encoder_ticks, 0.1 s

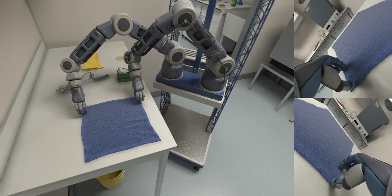R joints 48 53 16 74 33 55 -105, 723 -418 25, 3 3 -100, 69 72 4, 42, tips 13 12 104, 17 67 105, 4 67 105, -10 67 102. L joints -50 40 15 102 -52 67 143, 522 -218 24, 3 3 -100, -69 -72 -4, 42, tips 13 -12 104, 17 -67 105, 4 -66 105, -10 -67 102. Torso joints 535. Camera 1091 129 616, -67 -33 -67, -46 89 1
2597,2649,2224,2893,2427,2677,852,42,13,12,104,17,67,105,4,67,105,-10,67,102,1476,2499,2219,3211,1460,2811,3671,42,13,-12,104,17,-67,105,4,-66,105,-10,-67,102,535

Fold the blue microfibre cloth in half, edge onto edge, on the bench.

2600,2652,2226,2899,2427,2669,844,42,13,12,104,17,67,105,4,67,105,-10,68,102,1474,2504,2217,3214,1457,2805,3677,42,13,-12,104,17,-67,105,4,-66,105,-10,-68,102,535
